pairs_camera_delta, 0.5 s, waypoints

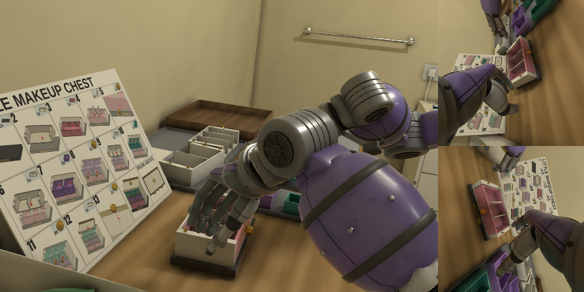R 106 53 837, -22 64 73, -96 -3 -26, 96, tips 15 -12 123, 21 106 124, 4 107 125, -12 107 121. L -12 130 632, -50 84 22, 15 33 -93, 36, tips 15 -21 124, 21 -73 125, 4 -72 125, -13 -72 121. Base. Camera 426, 9 -94 -32

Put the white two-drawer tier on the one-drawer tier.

R: position x=-2 y=-14 z=+23 rotation rx=-8.8 ry=+18.7 rz=+5.8 thumb thumb_x=+0 thumb_y=+0 thumb_z=+0 index index_x=+0 index_y=+0 index_z=+0 middle middle_x=+0 middle_y=+0 middle_z=+0 | L: position x=+8 y=-4 z=-5 rotation rx=+0.0 ry=+0.5 rz=+0.1 grip=+1 thumb thumb_x=+0 thumb_y=+1 thumb_z=+0 index index_x=+0 index_y=+0 index_z=+0 middle middle_x=+0 middle_y=+0 middle_z=+0 ring ring_x=+0 ring_y=+0 ring_z=+0 | base forward=+0 left=+0 turn_left=+0.0
